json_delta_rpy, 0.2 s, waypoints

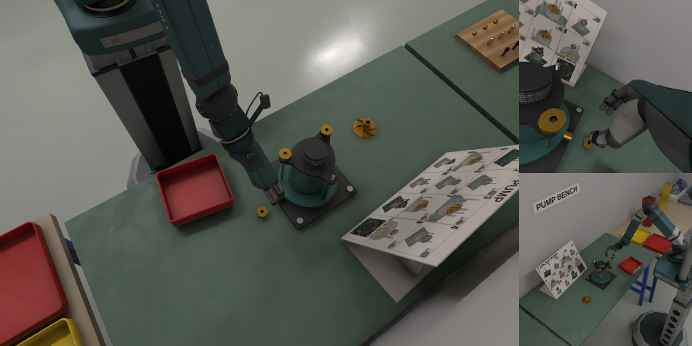R 575 141 152, 2 22 -98, 100 -6 0, 42, tips 15 18 124, 24 75 125, 6 75 125. Base. Camera 841 -34 837, -39 22 -89, 48 88 0

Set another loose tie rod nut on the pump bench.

{"arm": {"position": {"x": -8.4, "y": 33.4, "z": 37.9}, "rotation": {"roll": 0.4, "pitch": 0.3, "yaw": 3.4}, "thumb": {"thumb_x": 0.1, "thumb_y": 0.1, "thumb_z": 0.0}, "index": {"index_x": 0.1, "index_y": 0.5, "index_z": 0.3}, "middle": {"middle_x": 0.0, "middle_y": -0.1, "middle_z": 0.0}}}
